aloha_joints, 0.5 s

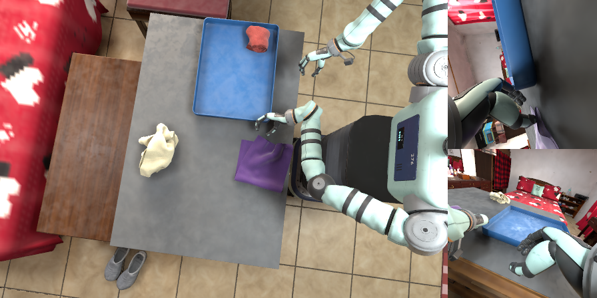R joints 96 106 -134 137 165 20 -48, 351 -290 923, 5 50 -86, 100 -9 1, 26, tips 13 20 104, 18 58 105, 3 59 105. L joints 67 -3 -85 66 40 -118 88, 488 -64 828, 40 68 -62, -89 45 -7, 31, tips 13 -18 105, 14 -62 106, 3 -61 105. Torso joints 264. Base. Camera 616 173 2034, 2 -12 -99, -99 -13 0
[1.176, -0.061, -1.491, 1.158, 0.701, -2.056, 1.542, 0.39, 0.013, -0.018, 0.105, 0.014, -0.062, 0.106, 0.003, -0.061, 0.105, 1.674, 1.853, -2.330, 2.396, 2.878, 0.348, -0.838, 0.32, 0.013, 0.020, 0.104, 0.018, 0.058, 0.105, 0.003, 0.059, 0.105, 0.264, 0.000, 0.000, 0.000]

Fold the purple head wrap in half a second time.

[1.167, -0.033, -1.516, 1.157, 0.698, -2.019, 1.509, 0.37, 0.013, -0.018, 0.105, 0.021, -0.058, 0.105, 0.003, -0.060, 0.105, 1.681, 1.858, -2.334, 2.401, 2.889, 0.351, -0.852, 0.32, 0.013, 0.020, 0.104, 0.018, 0.059, 0.105, 0.003, 0.059, 0.106, 0.263, 0.000, 0.000, 0.000]
